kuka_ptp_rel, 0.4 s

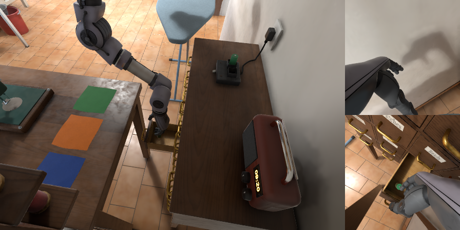R joints -13 10 69 10 -60 1, 182 -360 656, -65 2 -76, 76 -7 -65, 42, tips 31 26 125, 24 86 126, 5 80 127, -13 77 122, -34 75 110. L joints 2 27 112 23 -75 10, 487 386 997, 0 0 -100, -100 0 0, 96, tips 15 12 123, 26 -105 124, 5 -106 125, -16 -106 122, -40 -102 103. Torso joints 580. Base. Camera 333 -812 1406, -7 57 -82, 99 15 2

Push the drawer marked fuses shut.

R: GRIP(25.3)
R: SET_thumb({thumb_x 3.4, thumb_y 58.5, thumb_z -43.0})
R: SET_index({index_x 3.8, index_y 36.0, index_z -21.3})
R: SET_middle({middle_x 0.0, middle_y 57.0, middle_z -19.5})
R: SET_ring({ring_x -5.0, ring_y 53.6, ring_z -19.7})
R: SET_little({little_x -8.0, little_y 39.8, little_z -18.7})
